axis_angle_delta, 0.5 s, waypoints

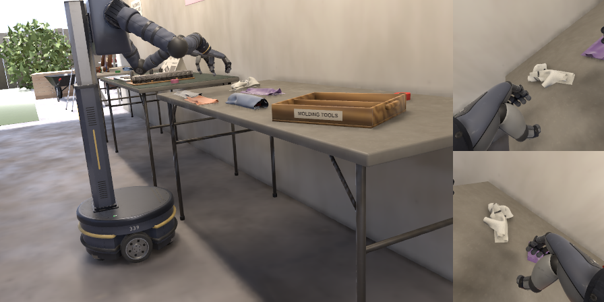R 573 -125 917, 14 7 -99, 99 0 14, 55, tips 15 12 124, 21 82 125, 4 82 125, -13 82 122, -27 85 110. L 571 114 916, 14 -7 -99, -99 0 -14, 55, tips 15 -11 124, 21 -82 125, 4 -82 125, -13 -82 122, -28 -85 110. Base. Camera -212 -2348 1086, 32 91 -25, 93 -35 -8

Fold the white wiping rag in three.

right position: 0.0 0.0 0.0; gripper: 5.5; thumb: 0.0 0.0 0.0; index: 0.0 0.0 0.0; middle: 0.0 -0.1 0.0; ring: 0.0 -0.1 0.0; little: 0.0 0.0 0.0
left position: 0.0 0.0 0.0; gripper: 5.6; thumb: 0.0 0.0 0.0; index: 0.0 0.1 0.0; middle: 0.0 0.0 0.0; ring: 0.0 0.1 0.0; little: 0.0 0.0 0.0
base: 1.3 0.0 0.5
